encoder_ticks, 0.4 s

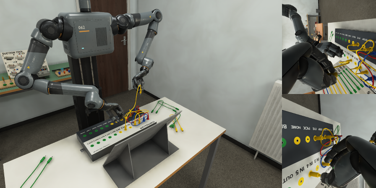R joints 0 38 -57 114 46 -34 -90, 351 8 127, 56 30 -77, -49 87 -3, 24, tips 17 27 123, 25 67 125, 6 67 124, -13 41 67. L joints 38 103 -110 140 49 20 -77, 305 212 251, 69 -26 -67, 35 94 -1, 5, tips 18 -34 124, 24 -55 124, 6 -56 125, -13 -42 58. Torso joints 900. Base. Camera 1104 -448 763, -68 57 -46, 63 77 2
2044,2484,1397,3341,2573,1660,1028,24,17,27,123,25,67,125,6,67,124,-13,41,67,2477,3222,801,3644,2610,2273,1172,5,18,-34,124,24,-55,124,6,-56,125,-13,-42,58,900,0,0,2048

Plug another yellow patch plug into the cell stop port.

2039,2491,1401,3357,2567,1654,1036,24,17,27,123,26,67,125,6,68,124,-13,41,67,2315,3226,972,3645,2580,2263,1203,0,18,-41,122,24,-53,124,6,-51,123,-14,-42,58,899,0,0,2048
